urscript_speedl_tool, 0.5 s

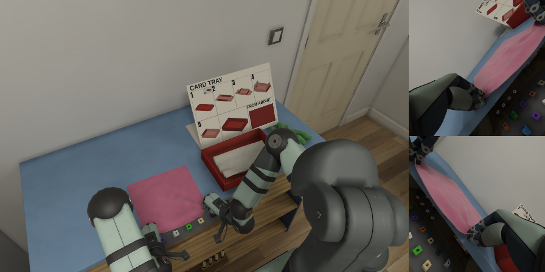R 7 899 525, -29 89 35, -57 -45 69, 0, tips 12 34 105, 19 40 105, 4 43 106, -11 38 102. L -175 899 423, -18 89 41, 35 45 -82, 0, tips 12 -35 105, 20 -42 105, 1 -44 106, -11 -38 102. Base. Camera 911, 0 71 71, 100 0 0

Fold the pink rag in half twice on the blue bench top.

speedl(in_tool([-0.007, 0.052, -0.030, 0.15, -0.01, 0.00]), a=5) # right
rq_move(255) # right
set_thumb([0.000, 0.000, 0.000]) # right
set_index([0.000, 0.000, 0.000]) # right
set_middle([0.000, 0.000, 0.000]) # right
set_ring([0.000, 0.000, 0.000]) # right
speedl(in_tool([0.003, -0.052, -0.030, -0.15, 0.02, 0.04]), a=5) # left
rq_move(255) # left
set_thumb([0.000, 0.000, 0.000]) # left
set_index([0.000, 0.000, 0.000]) # left
set_middle([0.000, 0.000, 0.000]) # left
set_ring([0.000, 0.000, 0.000]) # left
set_base([0.000, 0.000, 0.000])
